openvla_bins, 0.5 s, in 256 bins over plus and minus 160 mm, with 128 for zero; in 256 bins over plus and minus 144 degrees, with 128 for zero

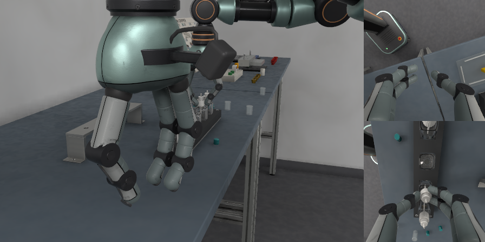R 55 -57 1035, 0 96 29, -98 -7 21, 12, tips 0 -14 145, 12 15 146, -12 15 146. L -32 54 355, 0 96 28, -64 21 -74, 26, tips 0 22 146, 12 -21 146, -12 -21 147. Base. Camera 1164, 0 -96 -28

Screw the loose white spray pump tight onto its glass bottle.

127 129 127 128 181 144 0 128 128 128 128 128 128 128 128 128 128 128 128 128 128 128 53 128 128 128 128 128 128 128 128 128 128 128 128
